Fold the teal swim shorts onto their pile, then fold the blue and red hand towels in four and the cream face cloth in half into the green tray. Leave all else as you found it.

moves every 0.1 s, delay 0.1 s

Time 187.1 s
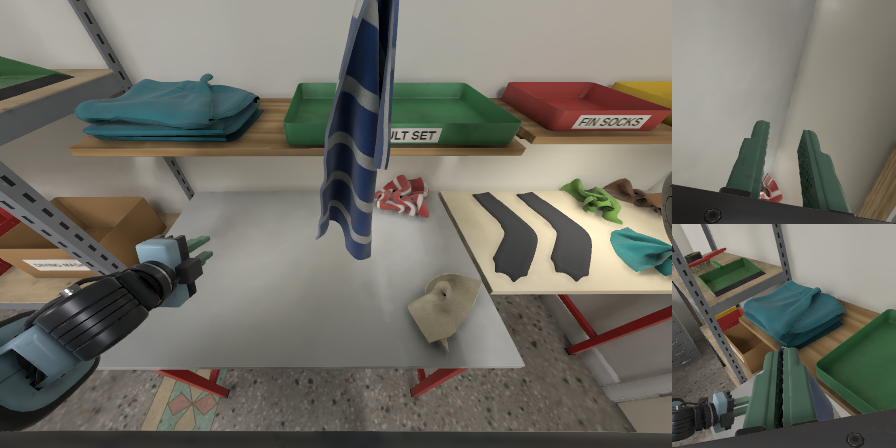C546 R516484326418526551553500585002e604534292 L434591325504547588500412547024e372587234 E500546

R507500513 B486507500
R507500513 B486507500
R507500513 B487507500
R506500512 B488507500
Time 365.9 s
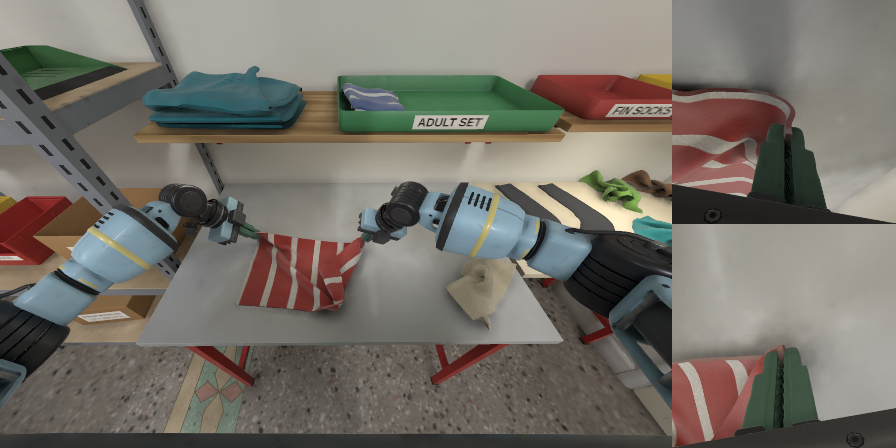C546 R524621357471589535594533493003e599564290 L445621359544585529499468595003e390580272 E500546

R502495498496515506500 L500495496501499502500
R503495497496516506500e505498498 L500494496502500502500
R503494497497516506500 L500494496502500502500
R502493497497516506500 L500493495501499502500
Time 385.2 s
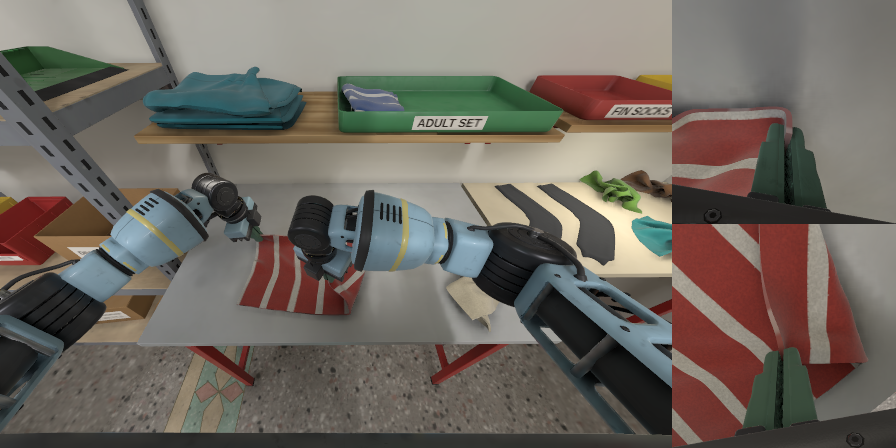C546 R500617322509599513585499448003e569566297 L445626361517596521500479598003e399577281 E500546

R514488492501492506500e528495498
R515490491501491507500e532496496
R518492490501490508500
R520493489501490508500
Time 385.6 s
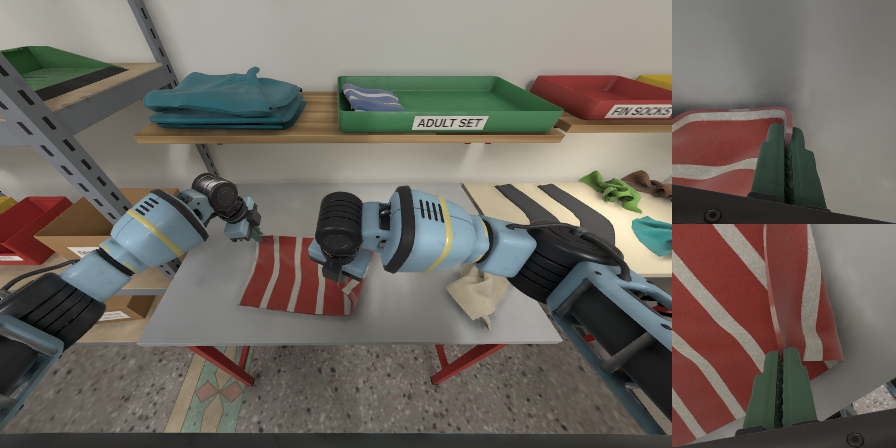C546 R505611319498599517591509458002e581564296 L445626361517596521500479598003e400577281 E500546

R521495489501490509500
R521499488501490509500
R520504489501490509500
R520508489502490509500
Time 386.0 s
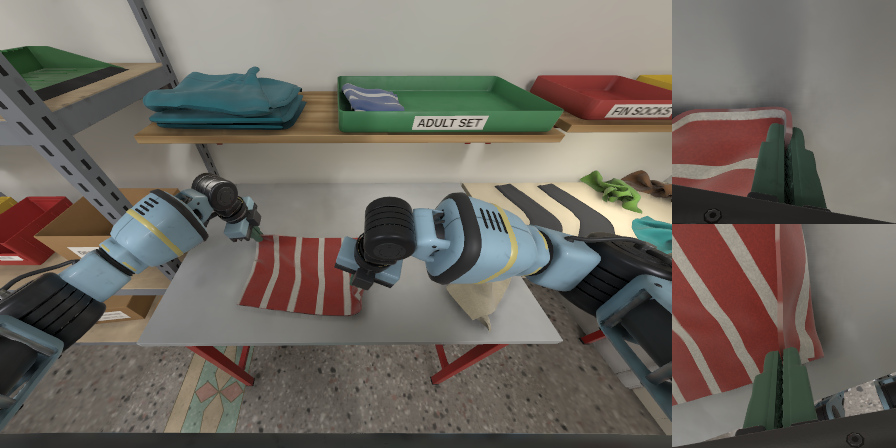C546 R515609314483597517594521473002e598565290 L445626361517596521500479598003e399577281 E500546

R519512489502491509500
R518514490502492509500
R516514491502493508500
R514514492502494506500
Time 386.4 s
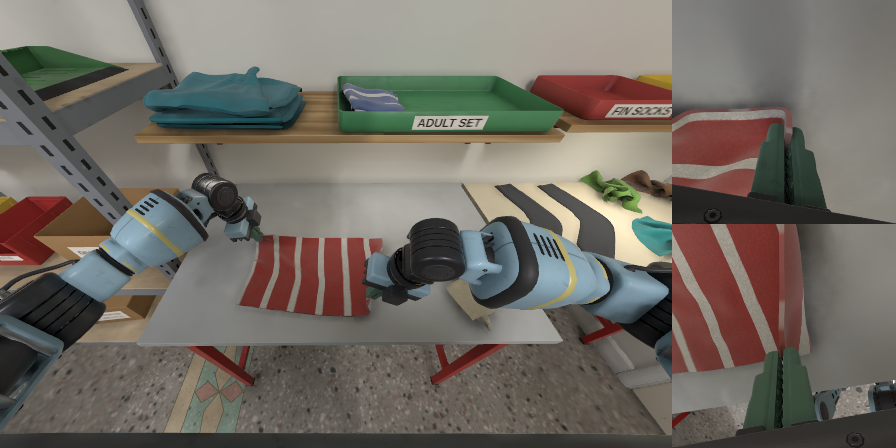C546 R523614309468593517593534486002e614569279 L445626361517596521500479598003e399577281 E500546

R513515493502495505500
R512516493502496505500
R510515494502497504500
R509515495502497504500
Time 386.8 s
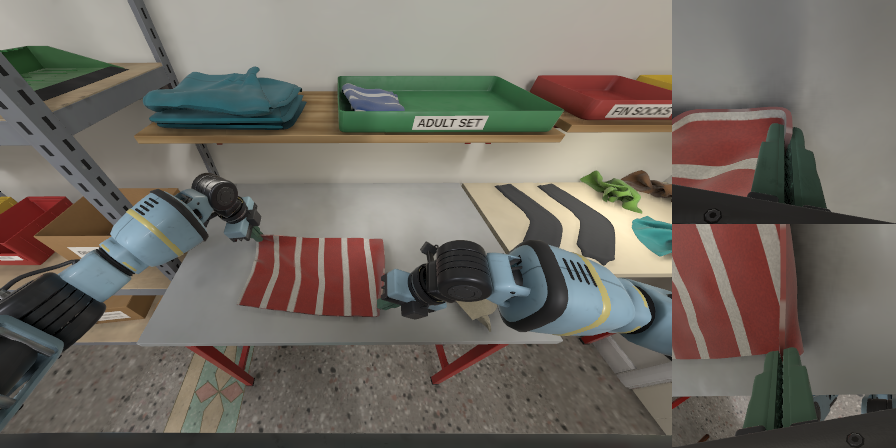C546 R529620306459590517590542495002e623571270 L445626361517596521500479598003e399577281 E500546

R508515496501497503500
R507514496501497503500
R504508497
hold
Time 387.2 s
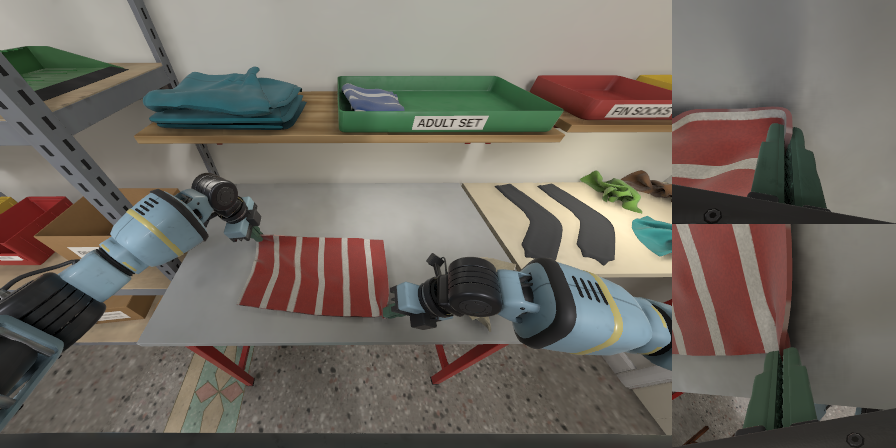C546 R532626304454587517588547500002e627572264 L445626361517596521500479598003e399577281 E500546

hold
hold
R500501500500500500514
R501502500500500500520
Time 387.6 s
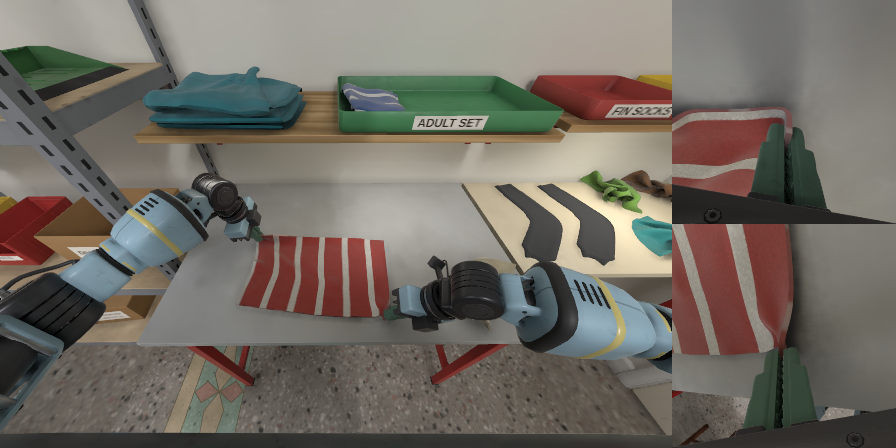C546 R533627304454587517588547500003e628572263 L445626361517596521500479598003e399577281 E500546

R502502500
hold
R501501500
hold
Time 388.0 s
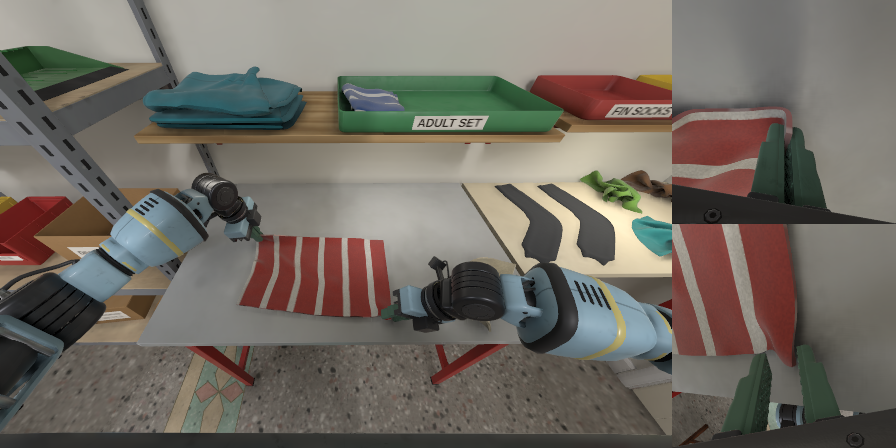C546 R533628304454587517588547500022e628572263 L445626361517596521500479598003e399577281 E500546

hold
hold
R504492499500504500504
R507484498500509500508
R507484498499511500500
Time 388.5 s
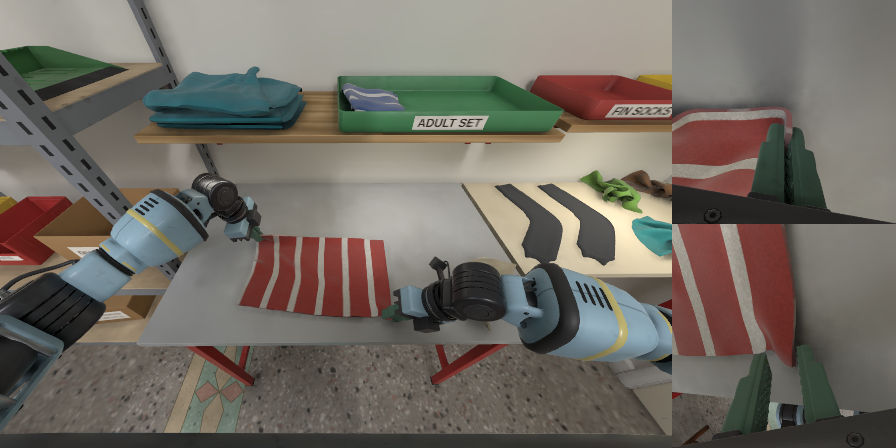C546 R534627303454587518588547498026e629572262 L445626361517596521500479598003e399577281 E500546

R505489499498511501500
R503493502496511502500
R502496505495511502500
R501497510494512502500
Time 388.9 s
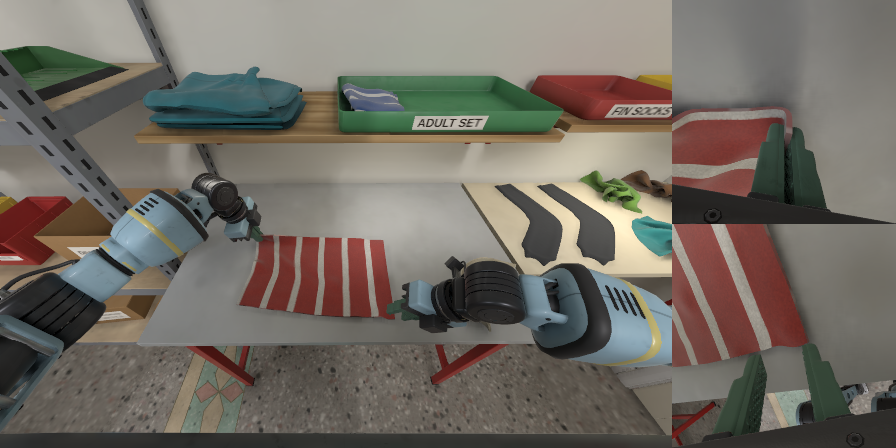C546 R536621303456587523586548482030e631570260 L445626361517596521500479598003e399577281 E500546

R500497513493512503505
R500497517493513504500
R501498520492513503500
R501498524492514503500
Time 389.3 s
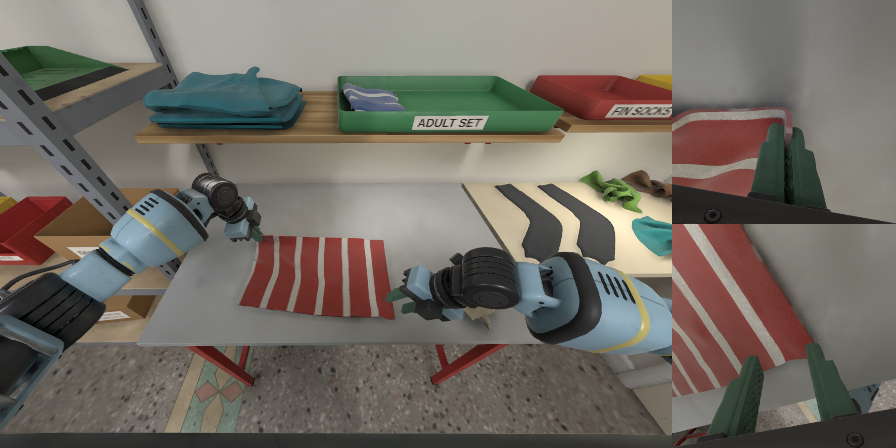C546 R537620309456587522578549462035e629571262 L445626361517596521500479598003e399577281 E500546

R500498527492514503500e492499512
R500499528492514503500e491499513
R500499529492514504500e489501513
R501499530492515504500
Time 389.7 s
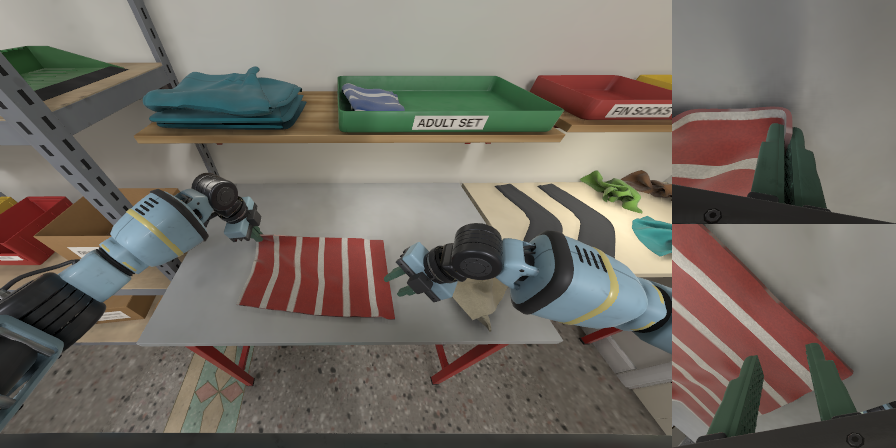C546 R537619320457588520566546440035e625571267 L445626361517596521500479598003e399577281 E500546

R500499529492515503500
R500500527492515503500
R500501525492515503500
R500501525492515502500
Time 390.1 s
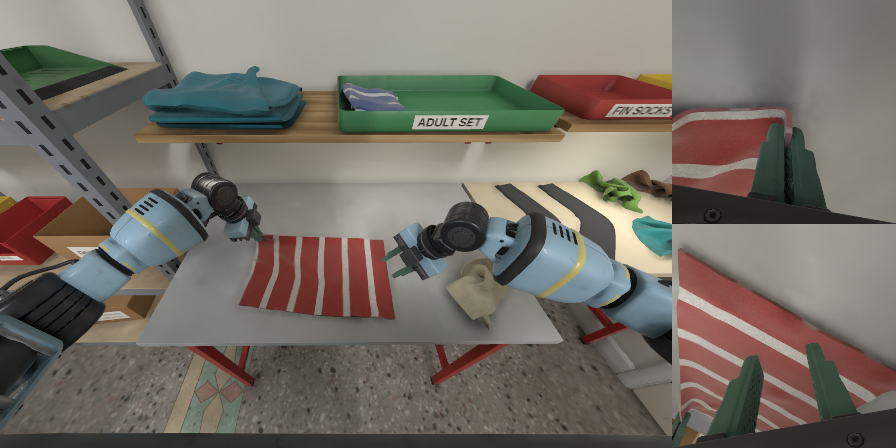C546 R537618332456588519547541422035e620572273 L445626361517596521500479598003e399577281 E500546

R500501524493514502500
R500503523493514502500
R500504523493514502500
R500504522493513502500
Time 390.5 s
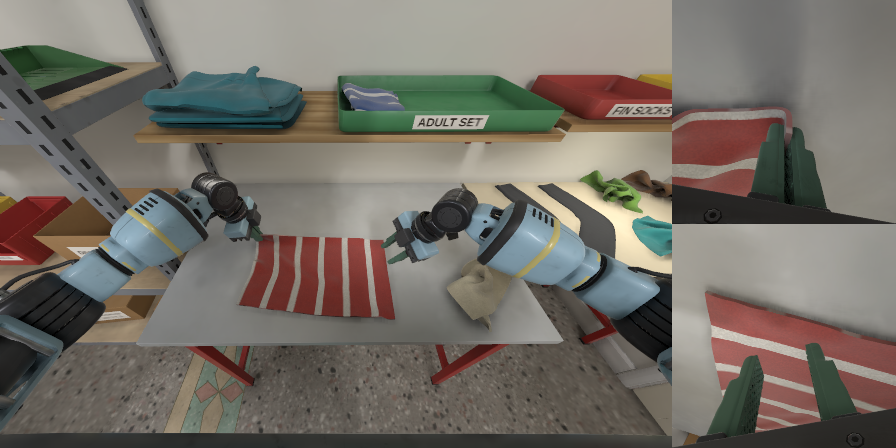C546 R537619343457588518527532409035e614573278 L445626361517596521500479598003e399577281 E500546

R500504522493513502500
R500505521493512502500
R500505521494511501500
R500506520493508500500
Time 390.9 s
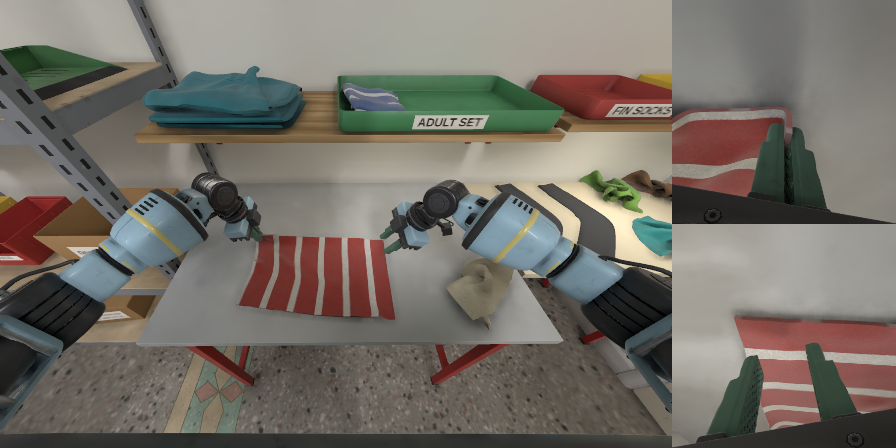C546 R537621352457589516508522403035e606573282 L445626361517596521500479598003e399577281 E500546

R499506519491505500500
R497507518490502500500
R496507516491501500500
R497505509494500500500
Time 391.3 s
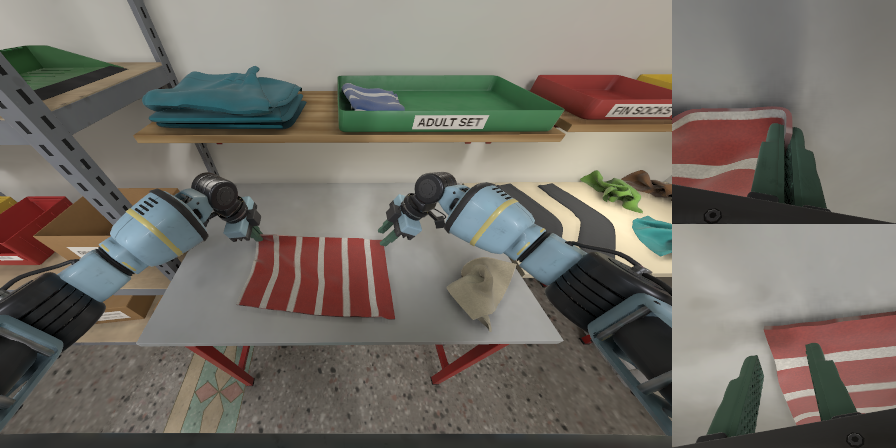C546 R537624361458590508500509400035e595572289 L445626361517596521500479598003e399577281 E500546

hold
hold
hold
hold
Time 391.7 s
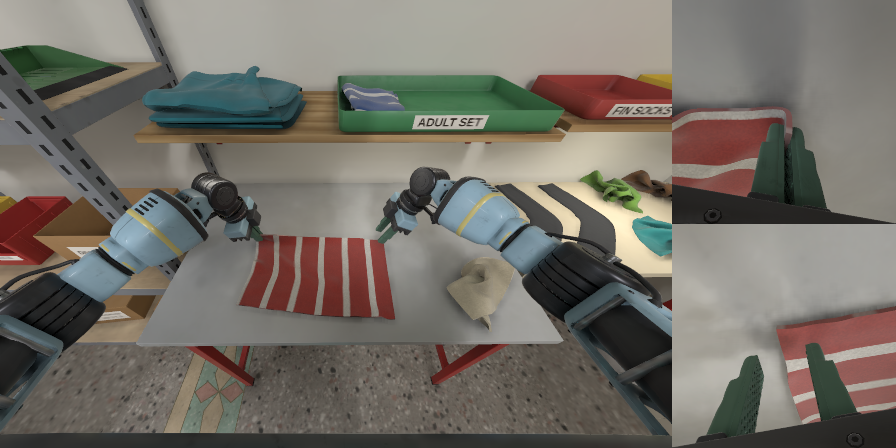C546 R536625363457590503500503400035e589571291 L445626361517596521500479598003e399577281 E500546

R500503501498500500500
R499506502496500500500
R498507503495500500500
R498507503494500499500
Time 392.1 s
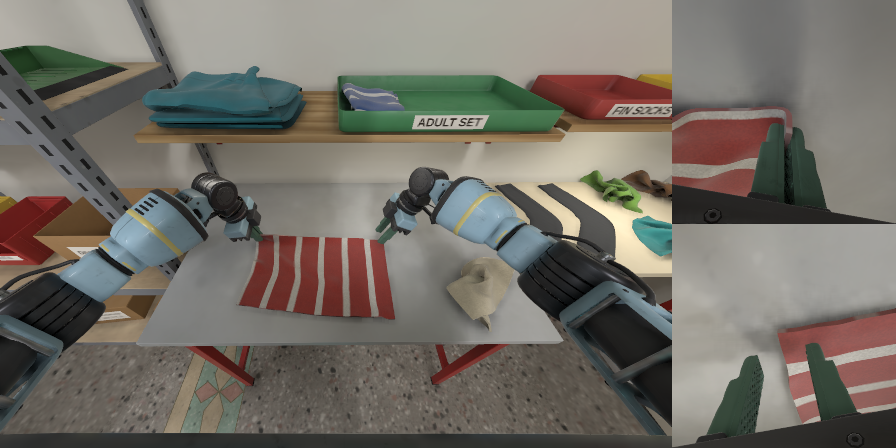C546 R536627364457590500500500400035e587571292 L445626361517596521500479598003e399577281 E500546

R498506503494500500500
R499505502495500500500
R500504501
hold
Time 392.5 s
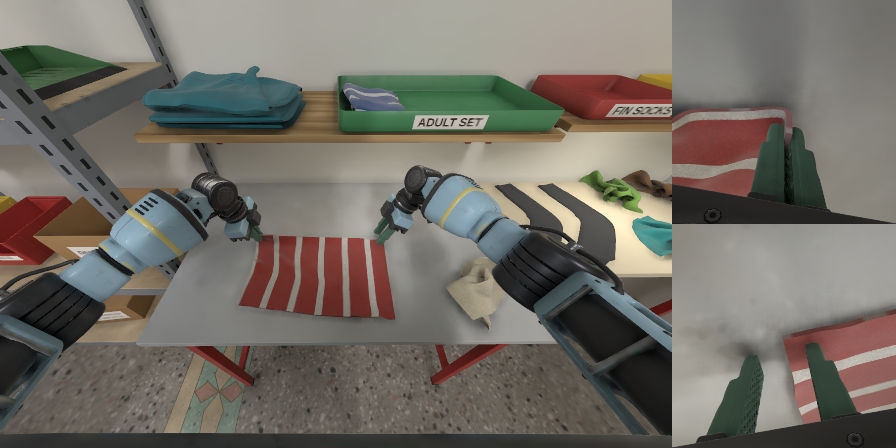C546 R535629365457590493500492400035e577569295 L445626361517596521500479598003e399577281 E500546

hold
R500501500
R500503500
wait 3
R500503499500500500496
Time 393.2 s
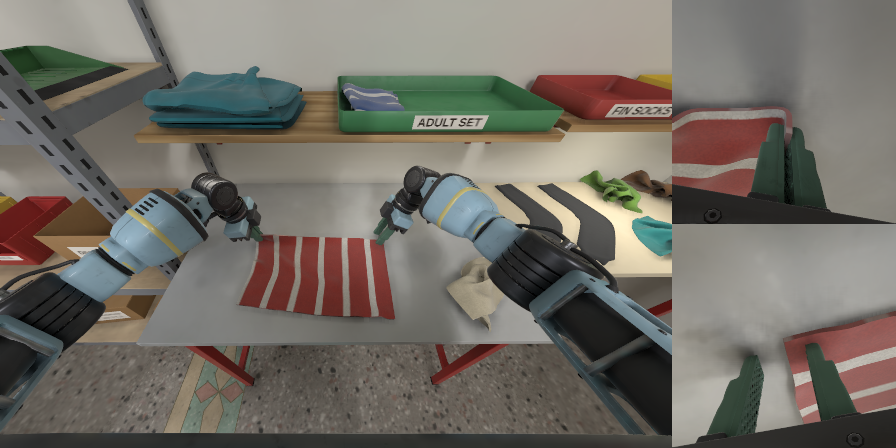C546 R535630365457590493500492400035e576569295 L445626361517596521500479598003e399577281 E500546

R500503498500500500491
R500503497
R500502497499500500495
R500502496
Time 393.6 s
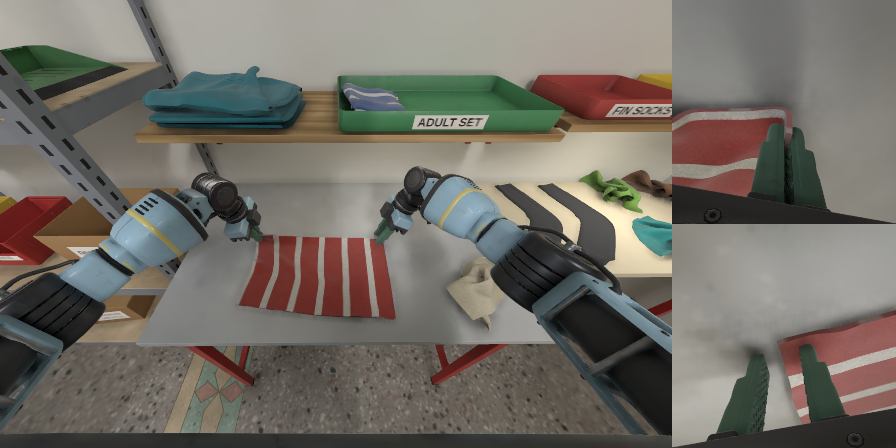C546 R535630364457590493500492400021e577569295 L445626361517596521500479598003e399577281 E500546

R500503497500500500494
R500503497
R500503497500500499494
R500503496
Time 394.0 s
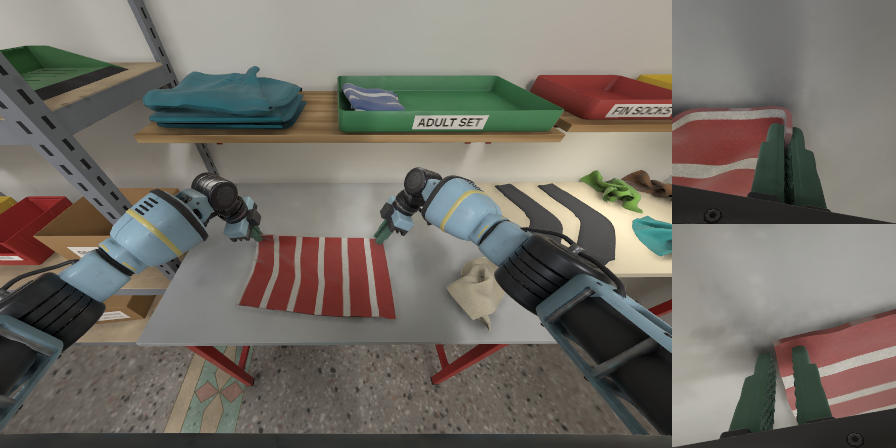C546 R535630363457590492500492400010e579570294 L445626361517596521500479598003e399577281 E500546

R501503496500500500497
R501503497
R501503497
R500503496
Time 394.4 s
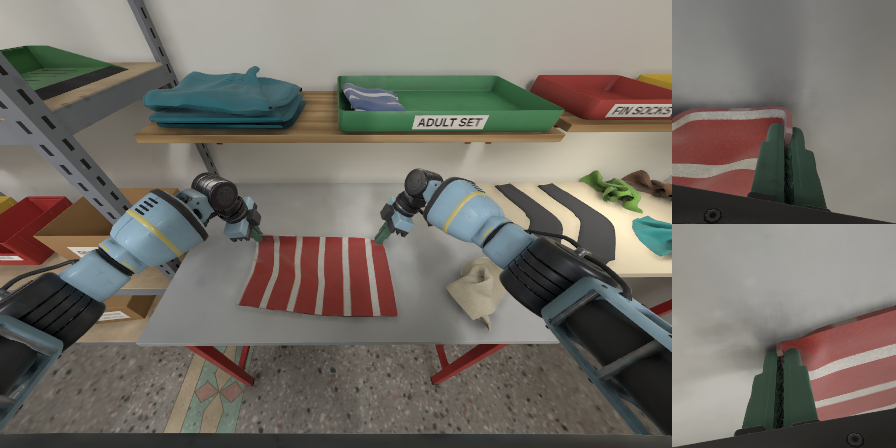C546 R535630362457590493500492400003e581571294 L445626361517596521500479598003e399577281 E500546

R500503496
hold
hold
hold
R501498497502500499500e512498498 L500497499500500500500
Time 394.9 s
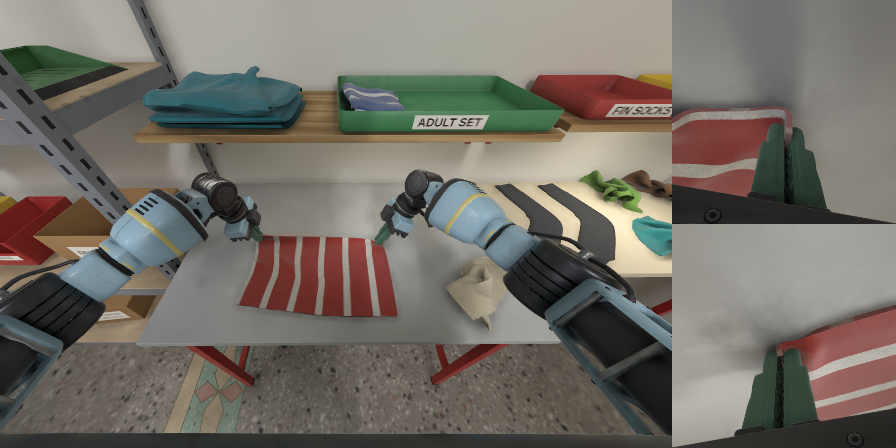C546 R535630361457590493500492400003e583571293 L445626361517596521500479598003e399577281 E500546

R501492495505500498500e522498494 L500494497501500500500
R500488494507500498500 L500492496502500500500
R499486493508500499500 L499492495502500500500
R500486491508500499500 L499492494502500500500
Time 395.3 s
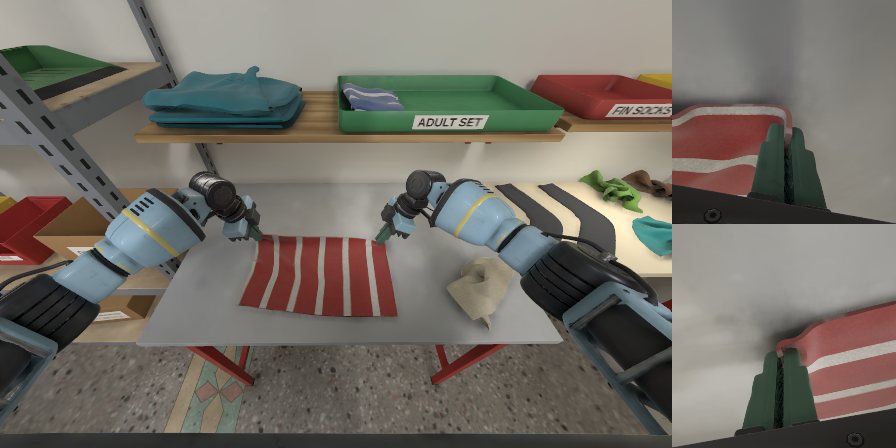C546 R535627360459591499500499400003e590571291 L445624360517596523500477597003e398576280 E500546

R500486491509500498500 L499491493503500500500
R500486490509500498500 L499490491503500500500
R499485489509500499500 L500489490503500500500
R500485488509500500500 L500488489505500500500
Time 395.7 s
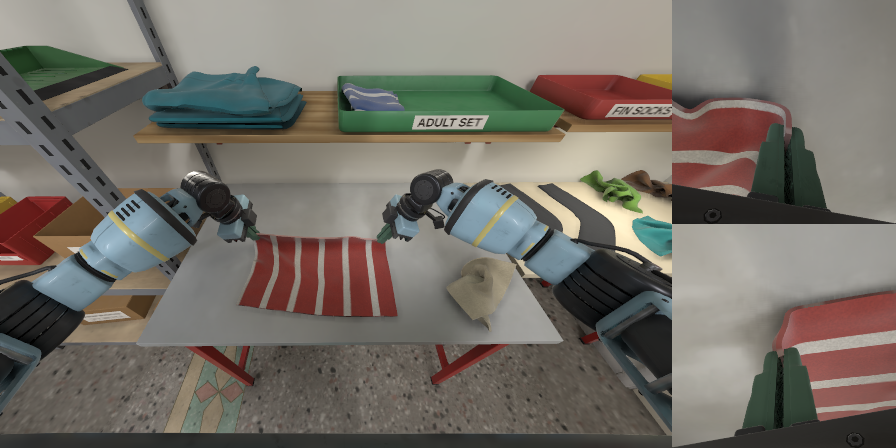C546 R535620355462592511500512401003e600570287 L445620357517595527500472596003e393576277 E500546

R500485486509500500500 L500487488506500500500
R500486484510500500500 L499486486506500500500
R499487483510500500500 L499486484506500500500
R499489481510500500500 L499488483507500500500
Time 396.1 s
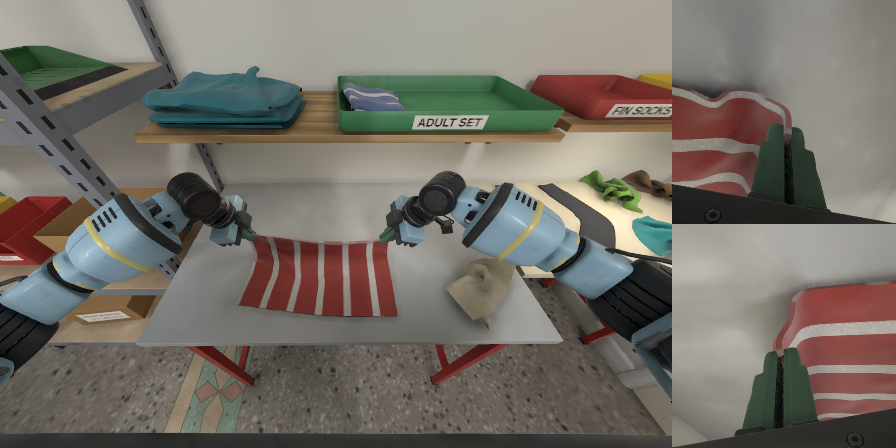C546 R535614349463589524500526404003e609570282 L445614351517592535500465594003e387576273 E500546

R499491480509500500500e518497487 L499490483507501500500
R500493479509500500500 L499492482507501500500
R499493479509500501500 L499493481507500500500
R499496477508500501500 L499496480507500500500e484496482
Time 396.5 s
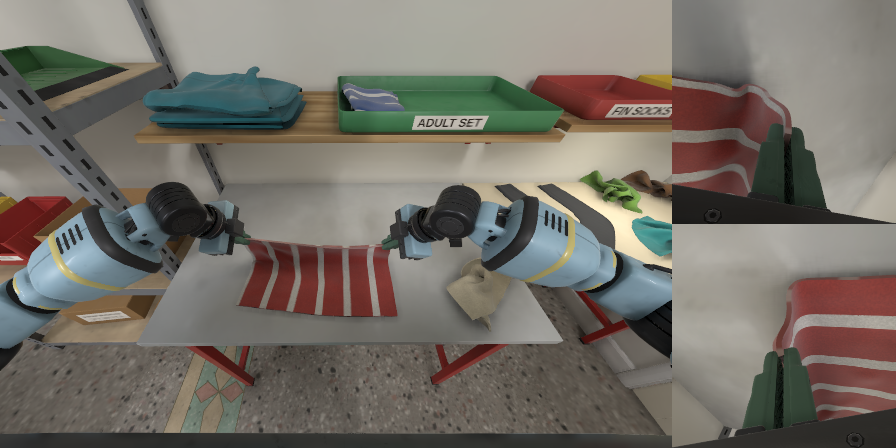C546 R534610341463585538500540408003e617569276 L444610344517588544500455589003e381575266 E500546

R500497478509500500500 L499497480507500500500
R500501478508499500500 L499501481507500500500
R500504478507499500500 L499505481507500500500
R500507479507500500500 L499507481507500500500
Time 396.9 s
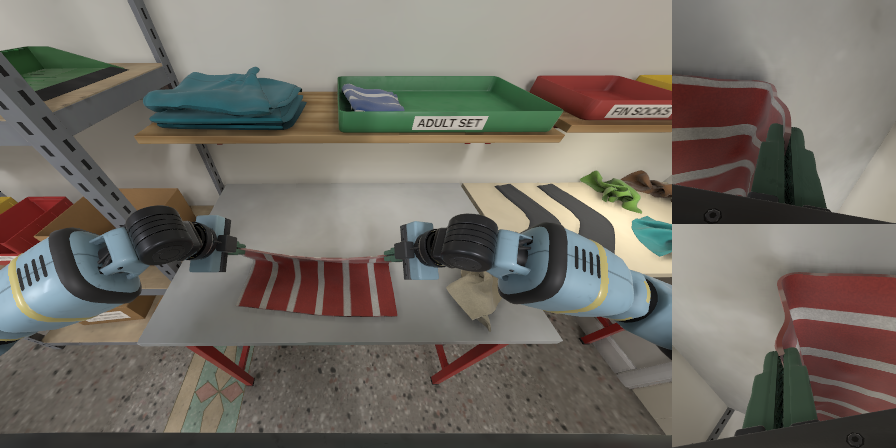C546 R534609331462579548500552414003e623571270 L444609335517583553500446584003e375574258 E500546

R500509480507500500500 L500509481507500500500
R500511481507500500500 L500511482506500500500
R500511483507500500500 L500511484506500500500
R500511484506500500500 L499512486505500500500
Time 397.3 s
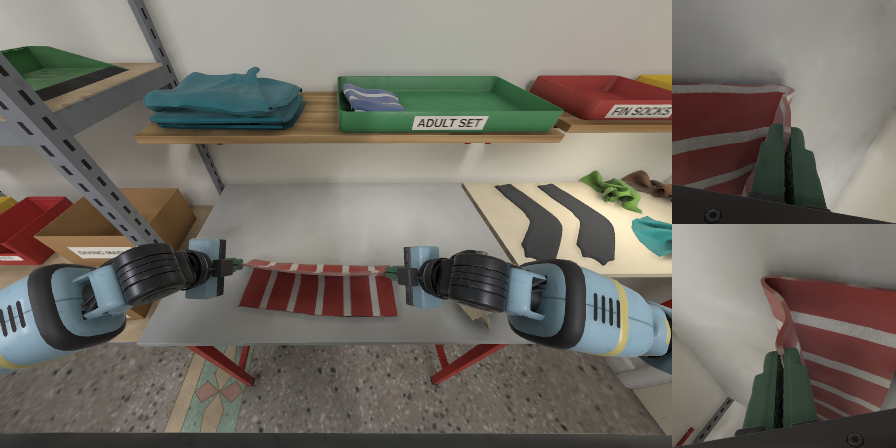C546 R534612322462574556500560420003e626575263 L444613327517577561500438578003e370575250 E500546

R499512485505500500500 L499512487505500500500
R500513487505500500500 L500513488504500500500
R500513489504500500500 L500513490504500500500
R500513490504500500500 L500513491504500500500
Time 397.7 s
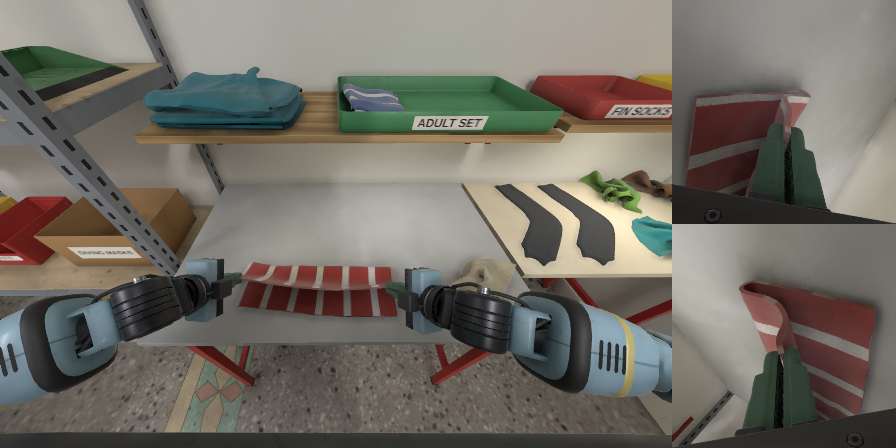C546 R534618316462569562500567426003e627580258 L444618321517573566500433574003e368576244 E500546

R500513490504500500500 L499514492503500500500
R500513491503500500500 L499513493503500500500
R500512493503500500500 L500512494503500500500
R500507496 L500507496
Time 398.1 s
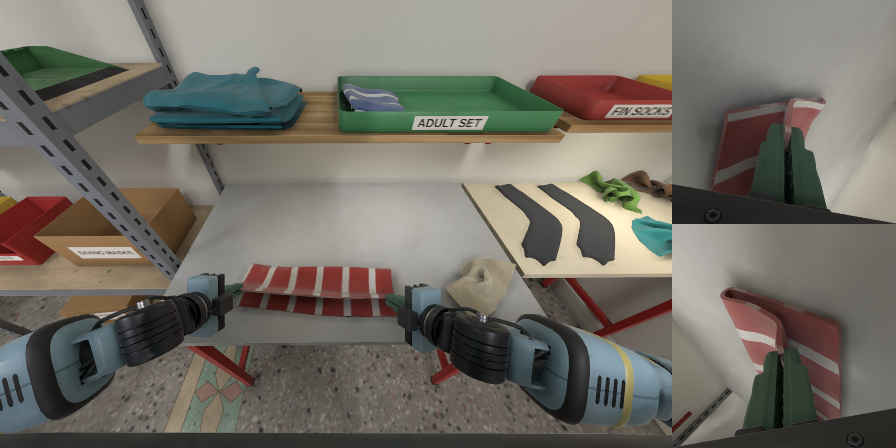C546 R534623311462566566500571429003e628584253 L443624317517569570500429571003e368578239 E500546

L500503498
hold
hold
hold
R501502499 L501501499
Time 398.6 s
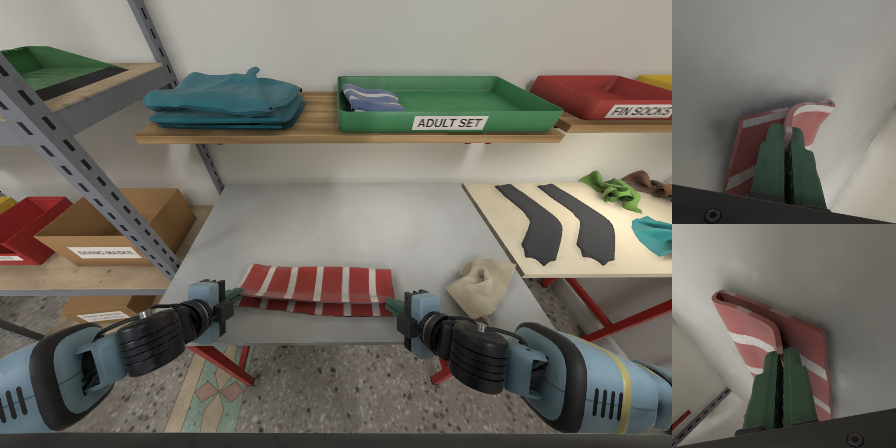C546 R534625310462564567500572431003e628585251 L443626316517569571500428570003e368579238 E500546

R502504497 L502503498
R503504496 L502504497
R502504497 L501504497
R501502498
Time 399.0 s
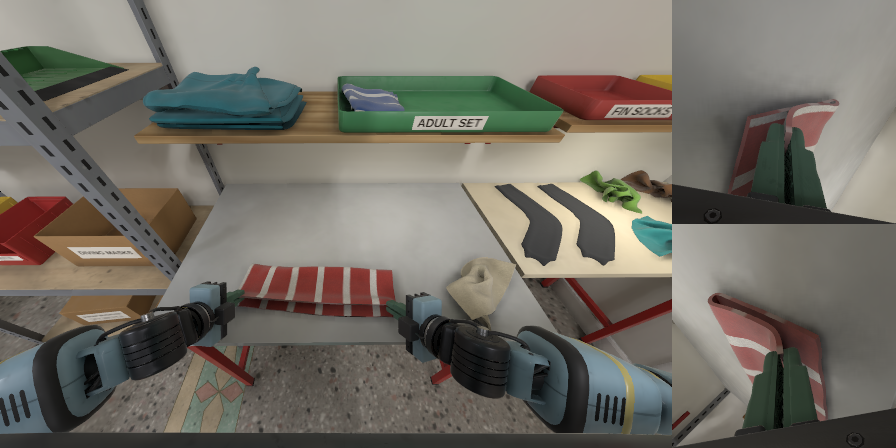C546 R535627309462564567500572431003e628585250 L444627315517569571500428570003e368580238 E500546

L500501499
R500500500
hold
R500500500500500500506 L500500500500500500514
L500499500500500500506
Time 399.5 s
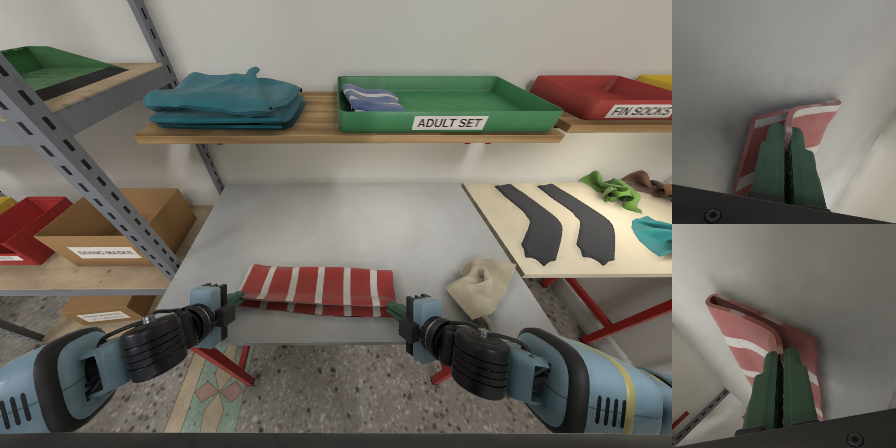C546 R535627309462564567500572431003e629585250 L444627315517569571500428570003e368580238 E500546

hold
hold
R500499500500500500509 L500500500500500500508
hold
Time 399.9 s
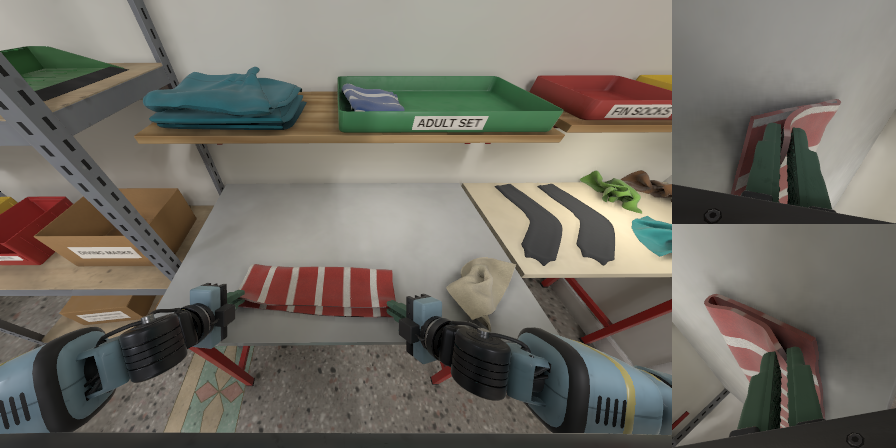C546 R535627309462564567500572431007e629585250 L444627315517569571500428570007e368580238 E500546

hold
hold
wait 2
R506499498 L494499498
R512498496e510489494 L488497496500500500504
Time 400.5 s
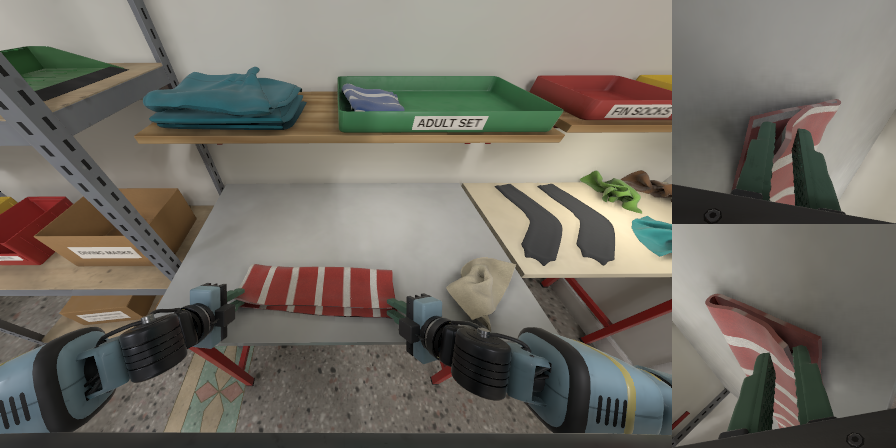C546 R535627309462564567500572431016e629585250 L444627315517569571500428570015e368580238 E500546

R514496495e512487493 L486495495
R513493495500500500505e512487492 L487493495500500500503
R511490496e510487493 L489490496
R510487497500500500508e509487495 L490487497501500500504
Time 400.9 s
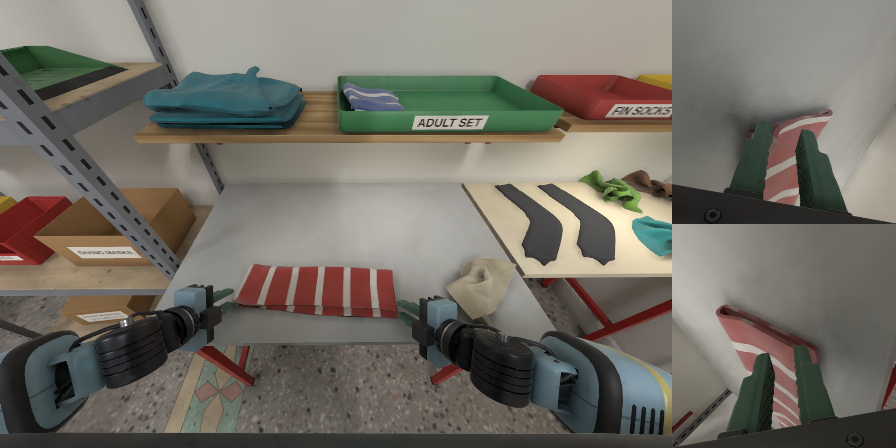C546 R541624306462564567500572431021e633580247 L438624313517569571500428570021e364574234 E500546

R508486498e507489497 L493486498
R505486499e505491499 L496486499
R502491500e502494500 L497491500
L499497500
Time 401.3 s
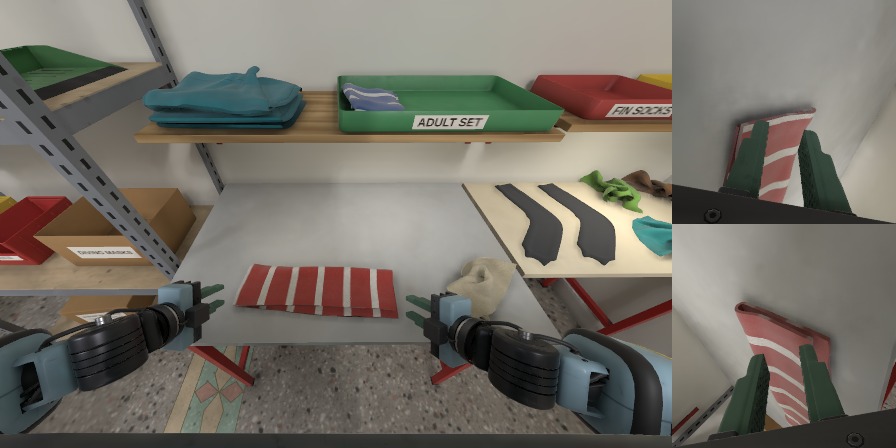C546 R544618306462564567500572431025e637575245 L435618312517568571500428569025e362568233 E500546

hold
hold
R496498501499504502505 L504498502498504502505
R492495501498508504504 L508495505496508504504
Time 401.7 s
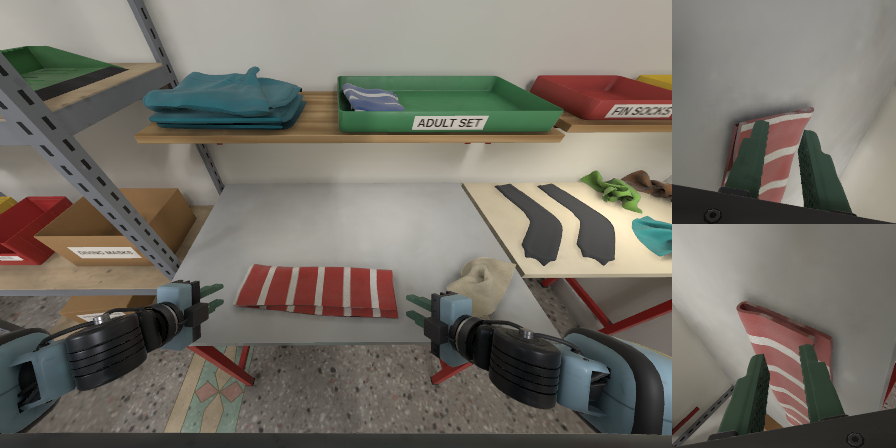C546 R544618306463565567500572430025e637574245 L435618312518569571500428570025e361567232 E500546

R489494501497510505500 L510494506496510504500
R489495501496510505500 L511495506496510504503
R488495501496511506500 L512495506495511505500
R487495502496511506505 L512495507495512505500
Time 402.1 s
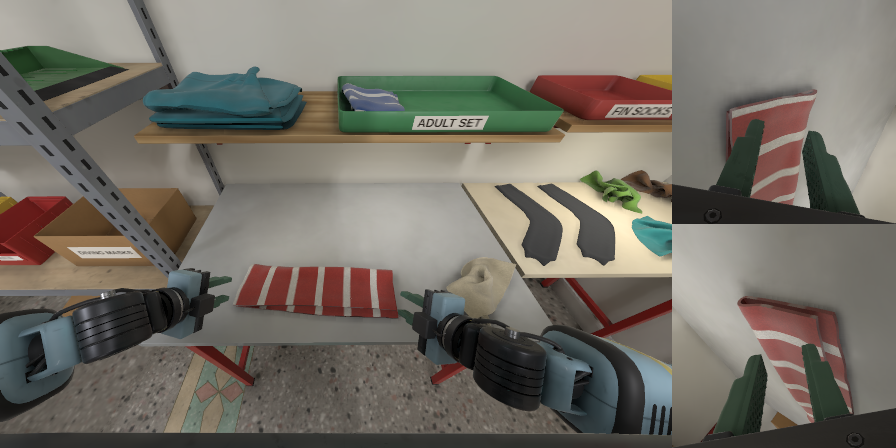C546 R539616306468565568484568428029e632580249 L440616314523574563516433573032e363568237 E500546

R486495502496512506500 L513496507495512505500
R486495502496513506504 L514496507495512506505
R485496501495513507500 L516496507494513506500
R484497501495513507504e473518516 L517497508494514506504
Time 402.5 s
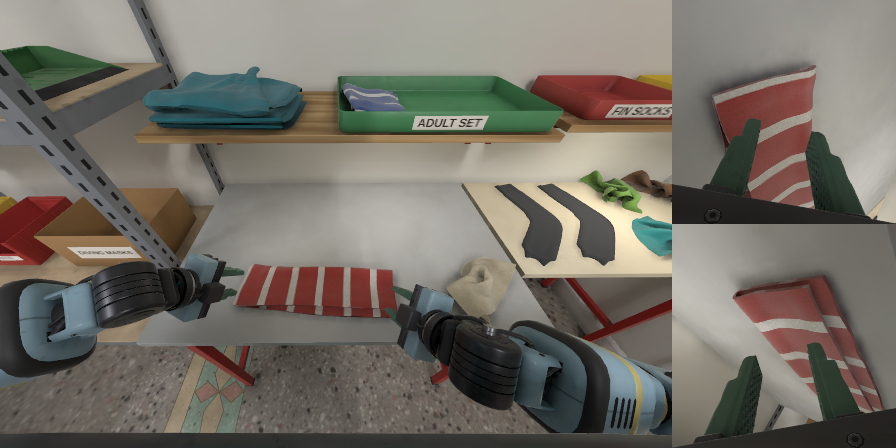C546 R533614307474567570464560429038e623589254 L446614317527581553535441573037e366570245 E500546

R483497502495514507500e470518516 L517497508494515506500
R482497502495514507503 L517497508494515506503
R482498501495514507500 L518498508494514507500
R481499500495515507500 L519499507494515507500
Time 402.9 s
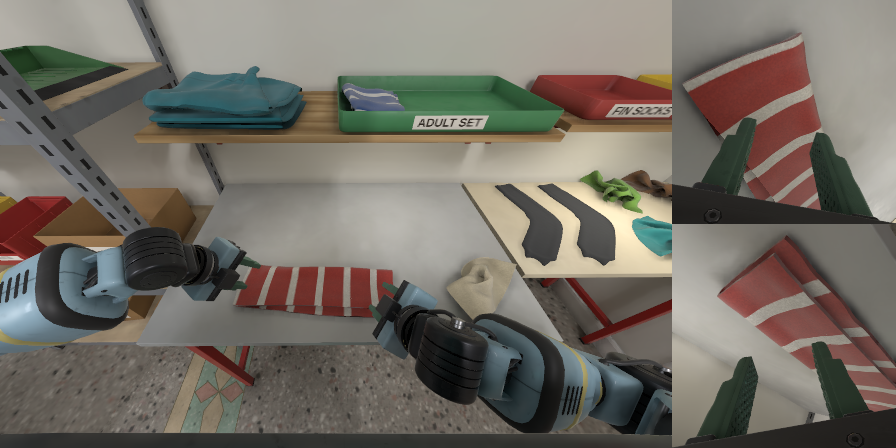C546 R526613308481570569444550434045e610597260 L453613321529588538556452567044e372571256 E500546

R481499501495515507500 L519499508494515507500
R480499501495515508500 L520500508493515507500e522497529
R480501501495515508500 L520501508493515506500
R480502501495514507505 L520502507494515506505
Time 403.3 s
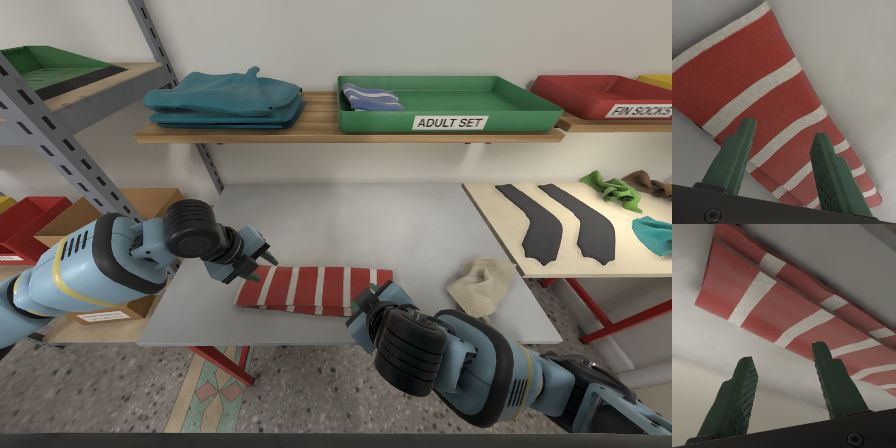C546 R517612308488573567425537446045e594604263 L462613324527594523575465556044e381572269 E500546

R479503501495514507500 L521503507494515507500
R479503501495514508497 L521503507494515507500
R480504501495514507500e469507500 L521504507494514506497
R481505501495514507500e471505500 L521505507495514506500
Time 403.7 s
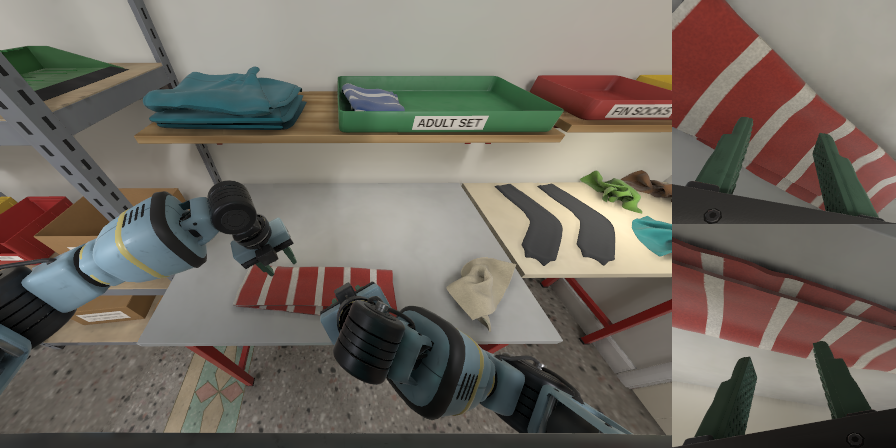C546 R508614309494578563411524461047e579609264 L471614327521597508589478540048e394571280 E500546

R480506501496513507500 L520505506495513506500
R480507500496512506500 L520506506495513506500
R481506500496512506500 L519506506495512506500
R482506500496511506500 L518507505495512505500
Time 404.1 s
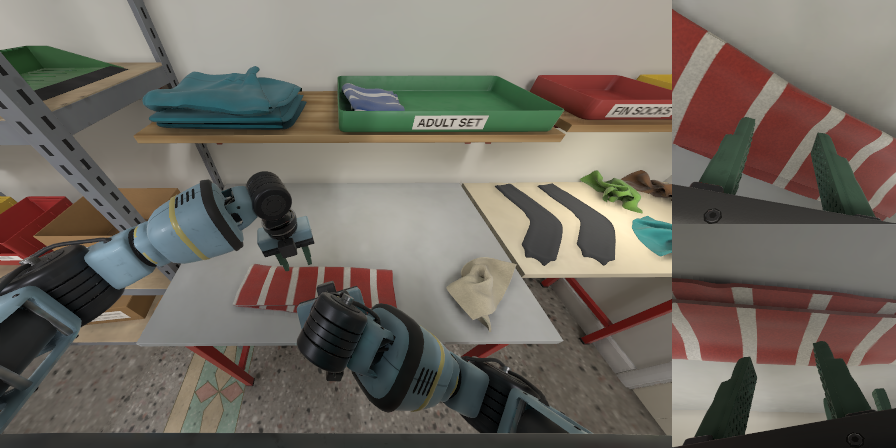C546 R499617309498581558403513478047e566611263 L480617330512599497597489522046e407570289 E500546

R483507500496511506500 L518506505496511505500
R484507500496510506500 L517507505496510505500
R485506501497509505500 L516507505496510504500
R487506501498508504500 L514505504497509503500
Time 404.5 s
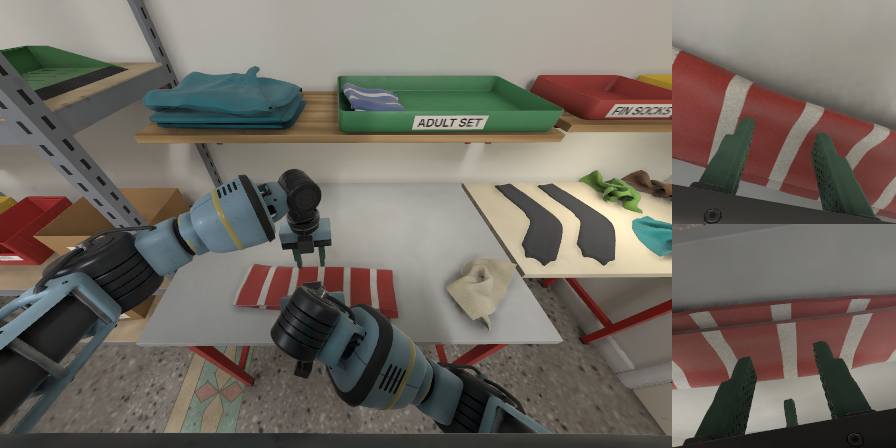C546 R492620309500585553400503494047e556612260 L487620332503599489600497507046e421568294 E500546

R491504500498505503500 L509503502498505502500
hold
hold
hold
R500503500 L500504499
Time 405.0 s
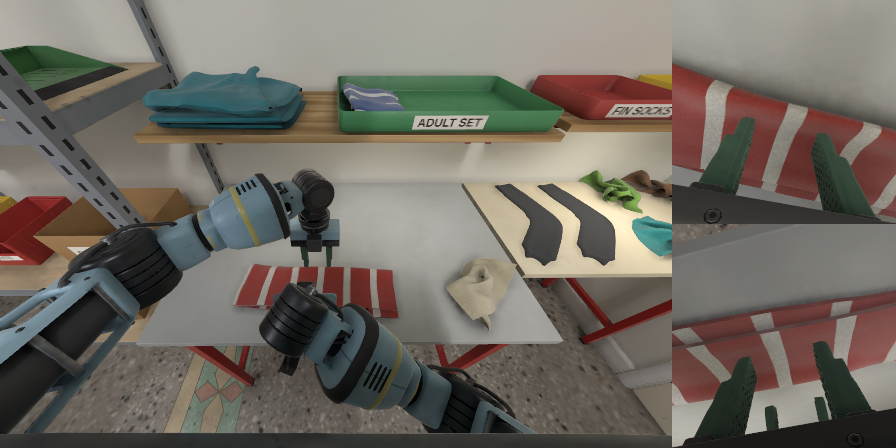C546 R489621309500586551400500500047e551613258 L490621333500599486600500500046e428568295 E500546

R500507501 L500508499
R500510501 L500511498
R500510501 L500511498
R500510502 L499512498
